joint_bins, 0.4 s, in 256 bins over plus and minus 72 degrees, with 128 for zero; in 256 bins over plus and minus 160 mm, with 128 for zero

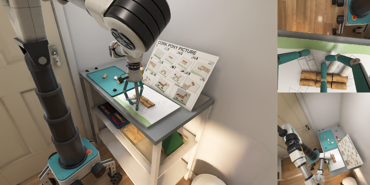R joints 13 79 -62 135 44 -67 5, 285 -341 36, 0 0 -100, 53 85 0, 33, tips 0 -46 199, 10 5 200, -10 5 199. Torso joints 545. Base. Camera -180 -805 532, 61 57 -55, 68 -73 0

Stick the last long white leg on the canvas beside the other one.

130 124 128 127 128 124 129 47 128 128 128 128 128 128 128 128 128 128 128 128 128
